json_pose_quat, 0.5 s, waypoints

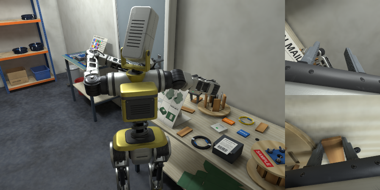R 446 -511 817, 11 -14 -98, 78 63 -1, 45. L 406 -205 1170, 50 -86 0, -49 -29 82, 62. Base. Camera -932 86 1620, 88 -11 -46, -13 -99 -2
{"right": {"position": [0.446, -0.511, 0.817], "rotation": [0.079, 0.427, 0.900, -0.041], "gripper": 0.045}, "left": {"position": [0.406, -0.205, 1.170], "rotation": [0.596, 0.707, -0.029, 0.380], "gripper": 0.062}, "base": [0.000, 0.000, 0.000]}

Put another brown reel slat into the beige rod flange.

{"right": {"position": [0.444, -0.509, 0.874], "rotation": [0.079, 0.424, 0.901, -0.040], "gripper": 0.035}, "left": {"position": [0.406, -0.205, 1.169]}}
